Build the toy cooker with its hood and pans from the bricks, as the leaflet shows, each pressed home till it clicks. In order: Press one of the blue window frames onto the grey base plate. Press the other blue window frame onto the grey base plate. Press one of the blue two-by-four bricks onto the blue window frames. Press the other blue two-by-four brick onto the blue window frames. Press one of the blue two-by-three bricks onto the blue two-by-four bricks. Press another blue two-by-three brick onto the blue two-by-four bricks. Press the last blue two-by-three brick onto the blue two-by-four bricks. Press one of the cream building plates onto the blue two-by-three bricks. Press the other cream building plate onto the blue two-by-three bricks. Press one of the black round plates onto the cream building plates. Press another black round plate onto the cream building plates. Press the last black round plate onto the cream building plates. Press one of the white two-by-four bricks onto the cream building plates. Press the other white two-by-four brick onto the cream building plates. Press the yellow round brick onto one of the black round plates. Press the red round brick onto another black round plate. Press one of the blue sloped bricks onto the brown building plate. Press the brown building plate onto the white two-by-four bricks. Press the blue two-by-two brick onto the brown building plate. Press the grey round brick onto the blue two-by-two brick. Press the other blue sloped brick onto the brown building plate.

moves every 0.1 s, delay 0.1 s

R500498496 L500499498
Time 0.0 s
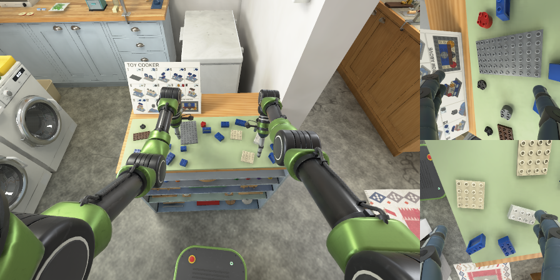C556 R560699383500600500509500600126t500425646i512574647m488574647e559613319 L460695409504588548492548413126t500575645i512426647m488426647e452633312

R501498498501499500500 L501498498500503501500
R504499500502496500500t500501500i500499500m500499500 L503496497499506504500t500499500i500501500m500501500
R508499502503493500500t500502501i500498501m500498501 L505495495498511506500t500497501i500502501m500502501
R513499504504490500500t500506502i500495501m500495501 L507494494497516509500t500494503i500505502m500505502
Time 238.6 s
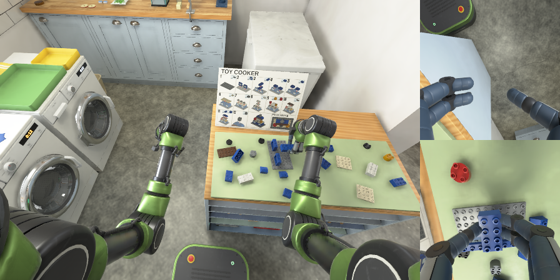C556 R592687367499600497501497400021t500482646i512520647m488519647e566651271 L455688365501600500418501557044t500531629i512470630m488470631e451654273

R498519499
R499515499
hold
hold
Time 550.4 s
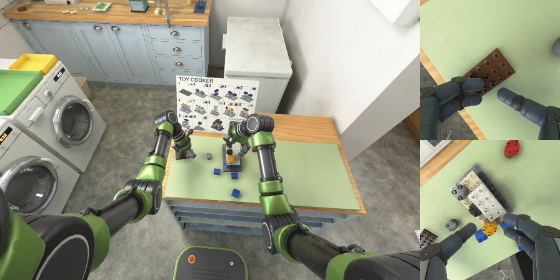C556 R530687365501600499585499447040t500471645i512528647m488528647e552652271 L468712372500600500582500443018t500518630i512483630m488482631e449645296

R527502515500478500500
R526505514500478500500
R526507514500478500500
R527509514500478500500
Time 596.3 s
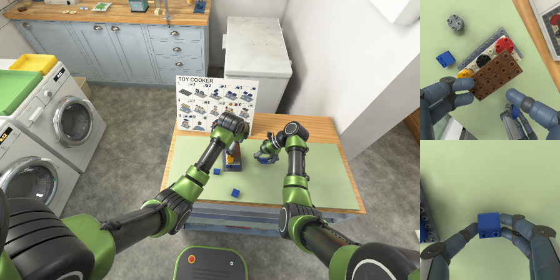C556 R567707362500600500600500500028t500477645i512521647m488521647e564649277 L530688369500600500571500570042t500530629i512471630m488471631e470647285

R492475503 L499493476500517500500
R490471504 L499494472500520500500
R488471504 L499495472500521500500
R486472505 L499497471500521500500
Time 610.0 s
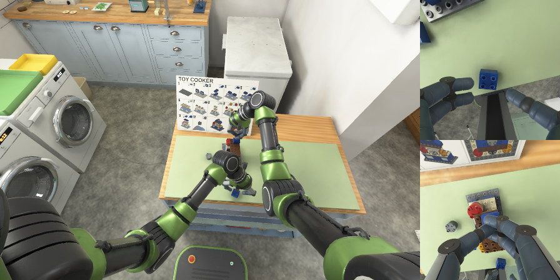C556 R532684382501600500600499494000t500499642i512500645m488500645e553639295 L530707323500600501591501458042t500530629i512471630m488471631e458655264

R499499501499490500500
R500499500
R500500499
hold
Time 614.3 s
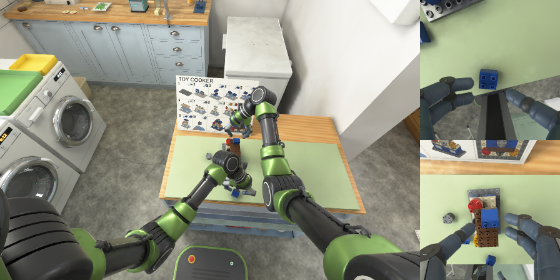C556 R532681381501600500600500503042t500470645i512529646m488529646e553638296 L530707323500600501591501458042t500530629i512471630m488471631e458655264

R522500485513486500500
R525500483515484500500
R526499481516482499500
R525499481516482497500
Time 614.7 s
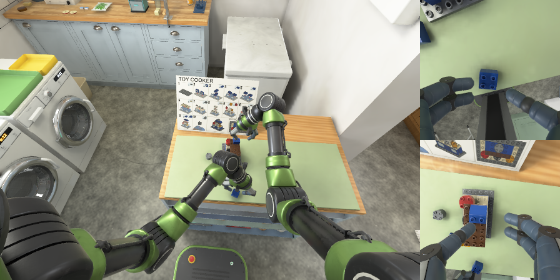C556 R539681377499599514598499517042t500470645i512529646m488529646e556644288 L530707323500600501591500458042t500530629i512471630m488471631e458655264

R524500482516483495500
R522501484515483493500
R521502486515484492500
R519502486515484491500
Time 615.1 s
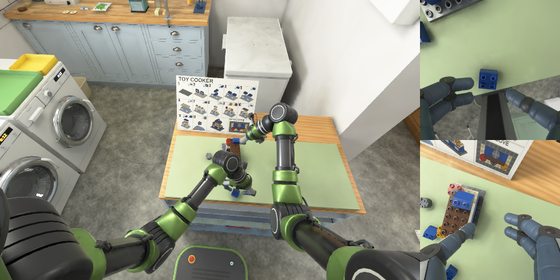C556 R547681372498595532593490536042t500470645i512529646m488529646e558649278 L530707323500600501591501458042t500530629i512471630m488471631e458655264

R519504486516485490500
R518505486516485489500
R519506487515485488500
R520506486513485487500
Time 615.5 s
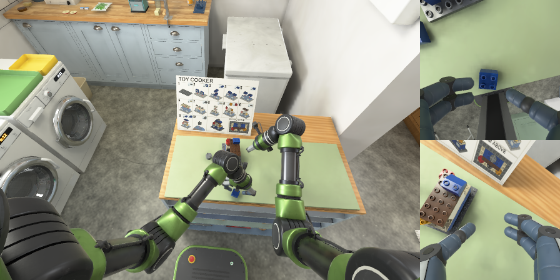C556 R554682368501587549583472549042t500470645i512529646m488529646e559653267 L530707323500600501591501458042t500530629i512471630m488471631e458655264

R520507485511484487500
R521507485508483486500
R522507486505483485500
R522507487502483484500
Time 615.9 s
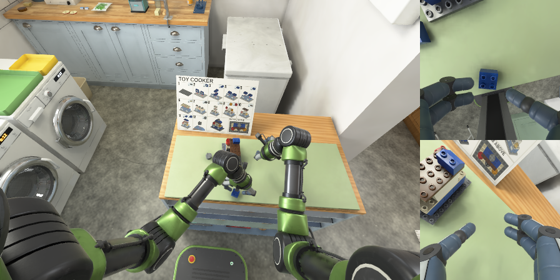C556 R561684364503579561567454558042t500470645i512529646m488529646e559655259 L530707323500600501591501458042t500530629i512471630m488471631e458655264

R520507487501483483500
R519507487500484482500
R518507488499484482500
R517507488499485482500
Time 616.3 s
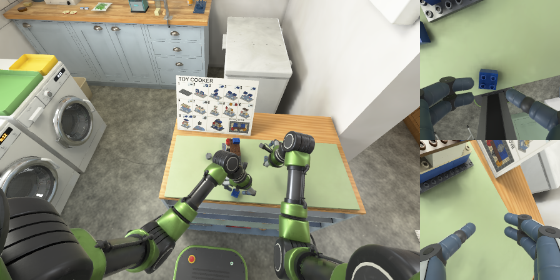C556 R569687360506577564541440569042t500470645i512529646m488529646e558656254 L530707323500600501591501458042t500530629i512471630m488471631e458655264

R516507489498484482500
R515507489498484482500
R513507490498485483500
R509505493498490488500
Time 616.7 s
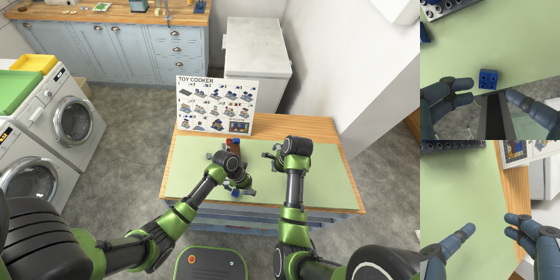C556 R575690357510577564515436575042t500470645i512529646m488529646e558657251 L530707323500600501591501458042t500530629i512471630m488471631e458655264

R504503496499495493500
R501500498
hold
R499499499
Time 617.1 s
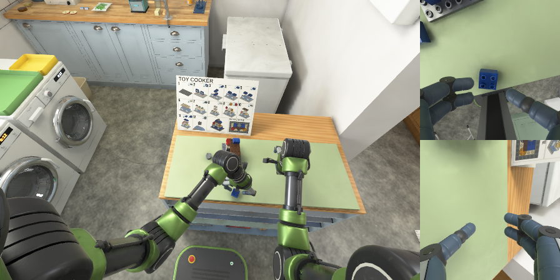C556 R577691355512577563504436577042t500470645i512529646m488529646e557657251 L530707323500600501591501458042t500530629i512471630m488471631e458655264

hold
R501501498499497497500
R505503496498491492500
R509505494496487488500
R511507492494484486500
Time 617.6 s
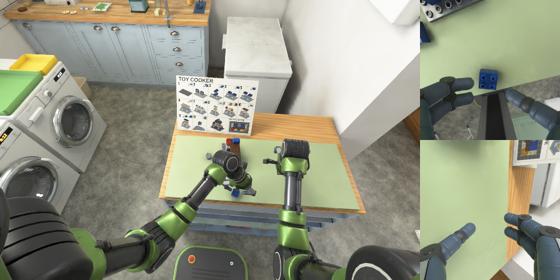C556 R578692355512577563497437578042t500470645i512529646m488529646e557657250 L530707323500600501591501458042t500530629i512471630m488471631e458655264

R511507492492483486500
R511507493490483486500
R511506494489483487500
R510506495487483488500
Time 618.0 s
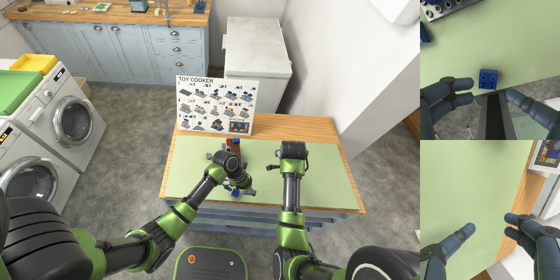C556 R581694353513580559475445580042t500470645i512529646m488529646e557657250 L530707323500600501591501458042t500530629i512471630m488471631e458655264

R509506495487483489500
R508506495486483490500
R507505495486483492500
R507505495486483493500
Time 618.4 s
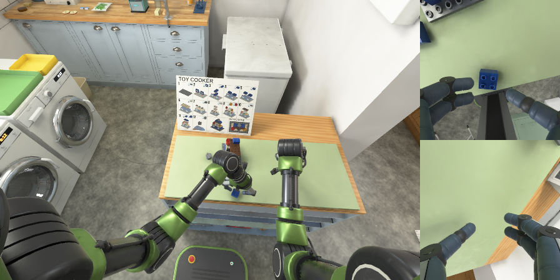C556 R585697351512586549452462579042t500470645i512529646m488529646e557656253 L530707323500600501591501458042t500530629i512471630m488471631e458655264

R507504496485483495500
R507503497484483496500
R506502498483484498500
R505502498482485500500
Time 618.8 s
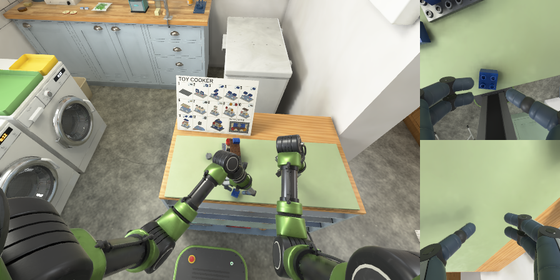C556 R587698350510593536435479573042t500470645i512529646m488529646e558656258 L530707323500600501591501458042t500530629i512471630m488471631e458655264

R505502498482485501500
R505502497482484501500
R506503497484483501500
R506503498486481502500
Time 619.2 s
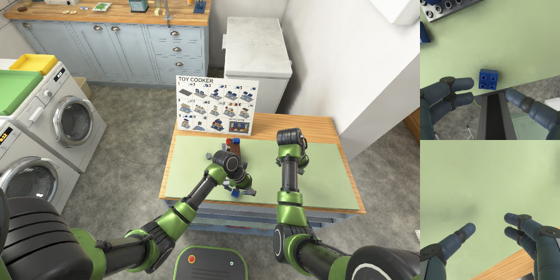C556 R589700349504598517422493563042t500470645i512529646m488529646e560654265 L530707323500600501591501458042t500530629i512471630m488471631e458655264

R505503498489480501500
R504503497493478501500
R504503497495477500500
R504503497497476500500
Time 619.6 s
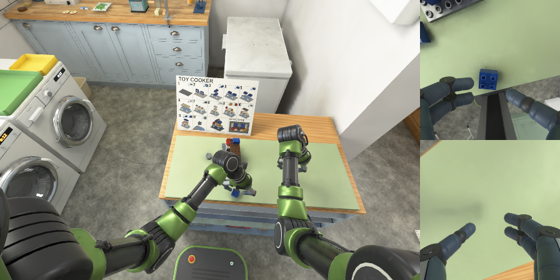C556 R591701348500600503410499544042t500470645i512529646m488529646e560653269 L530707323500600501591501458042t500530629i512471630m488471631e458655264

R503502497498478500500
R502502497499482500500
R502501498500488500500
hold
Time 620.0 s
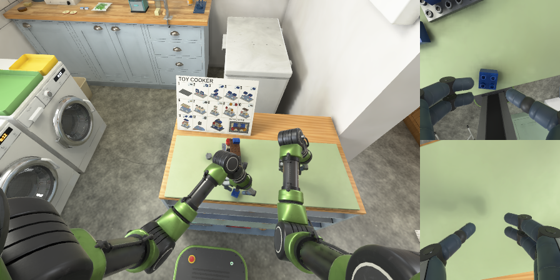C556 R592702347500600500402500519042t500470645i512529646m488529646e560654266 L530707323500600501591501458042t500530629i512471630m488471631e458655264

R500499499
hold
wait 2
Li500500501m500499500
Lt500506506i500495506m500494505
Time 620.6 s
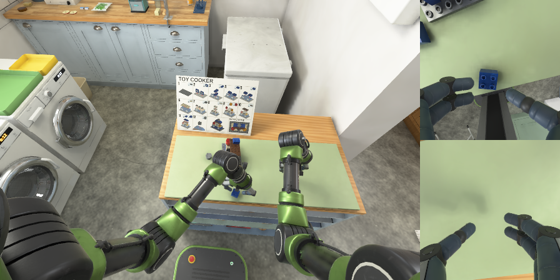C556 R592702347500600500401500514042t500470645i512529646m488529646e560654264 L530707323500600501591501458042t500530629i512471630m488471631e458655264

Lt500520514i500481514m500481513
Lt500535516i500466516m500466516
Lt500534510i500463509m500463509
R499499499500499500500
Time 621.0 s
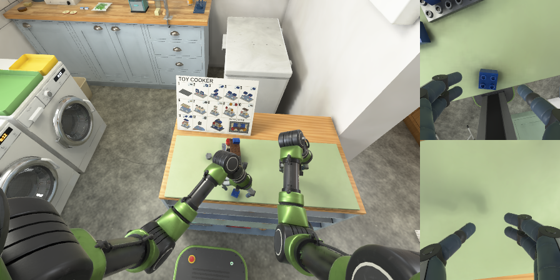C556 R592702347500600500401500514042t500470645i512529646m488529646e560654264 L530707323500600501591501458109t500563647i512437648m488437647e458655264

Lt500510499i500489499m500489499
Lt500506499
Lm500499500
Lt500497500i500504500m500505500
